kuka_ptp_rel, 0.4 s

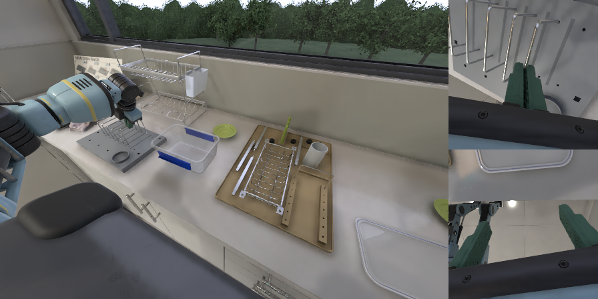R joints 125 79 -74 123 108 -111 36, 354 -381 1107, 0 0 -100, 20 -98 0, 90. L joints 111 73 -89 75 62 -88 0, 492 677 968, 2 46 -89, -5 -89 -46, 3. Torso joints 434. Base. Head 26 43. Camera 173 37 1349, 65 33 -68, 45 -90 0

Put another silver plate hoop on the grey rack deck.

R: PTP_REL {A1 0.03, A2 -0.38, A3 -0.02, A4 -0.11, A5 0.00, A6 -0.06, A7 0.28}
L: PTP_REL {A1 -1.66, A2 -0.35, A3 -0.19, A4 -0.78, A5 0.24, A6 1.90, A7 0.51}
L: GRIP(0.0)
